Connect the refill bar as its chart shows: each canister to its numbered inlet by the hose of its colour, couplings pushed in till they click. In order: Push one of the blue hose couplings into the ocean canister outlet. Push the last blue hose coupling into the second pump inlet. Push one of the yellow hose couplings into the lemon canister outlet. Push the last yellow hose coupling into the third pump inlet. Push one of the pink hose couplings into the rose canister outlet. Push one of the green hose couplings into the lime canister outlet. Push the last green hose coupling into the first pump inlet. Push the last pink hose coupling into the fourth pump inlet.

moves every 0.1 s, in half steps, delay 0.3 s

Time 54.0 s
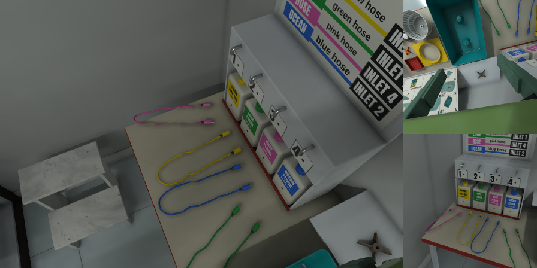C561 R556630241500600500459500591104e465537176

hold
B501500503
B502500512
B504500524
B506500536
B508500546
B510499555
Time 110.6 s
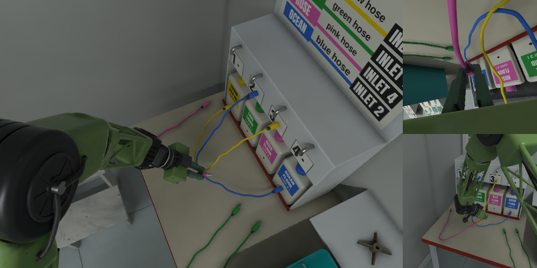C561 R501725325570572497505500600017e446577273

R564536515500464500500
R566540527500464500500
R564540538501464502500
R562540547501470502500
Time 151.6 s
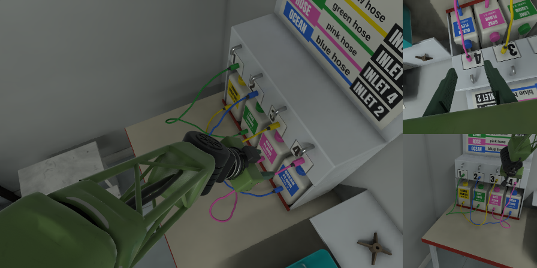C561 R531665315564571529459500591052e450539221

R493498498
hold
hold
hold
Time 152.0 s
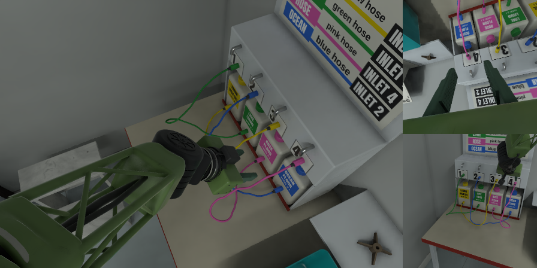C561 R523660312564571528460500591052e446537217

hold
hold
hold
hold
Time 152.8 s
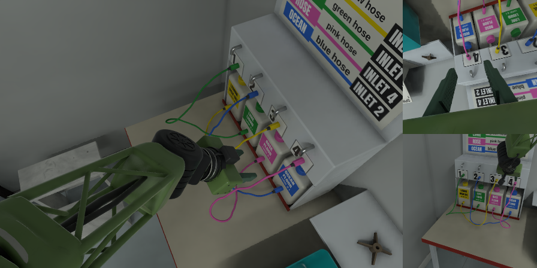C561 R523661312564572528460500591052e446537217

done
